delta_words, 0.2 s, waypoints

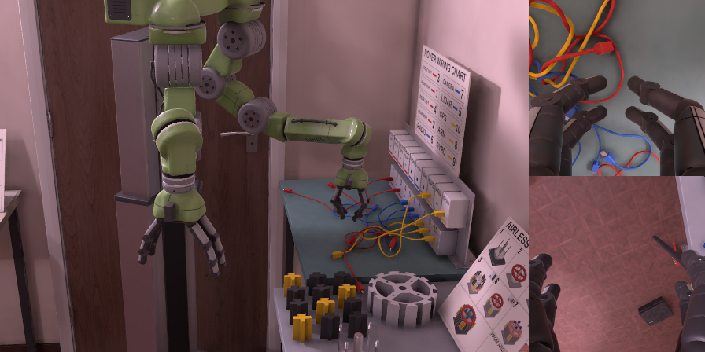R -153 622 1141, 0 100 0, 96 0 -29, 126, tips 18 -74 147, 18 74 147, -18 74 147, -18 -74 147. L 262 834 1822, 0 100 0, -96 0 28, 20, tips 18 18 147, 18 -18 147, -18 -18 147, -18 18 146. Base. Camera 918, 0 37 93, 100 -1 0

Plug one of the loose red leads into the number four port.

R right 0 tipaway 0 L left 5 down 34 near 2 ccw 3 open 1t500500500i500500500m500500500r500501500 B500500500
